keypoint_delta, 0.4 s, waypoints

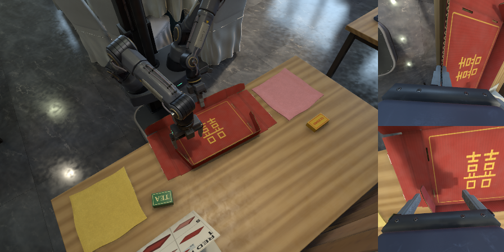R -72 835 483, 0 100 0, 89 0 45, 106. L -9 894 716, 21 89 -40, 41 -46 -79, 2. Base. Camera 1706, -7 83 55, 100 8 0

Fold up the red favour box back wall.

R500500500 L518487462468529564471515560
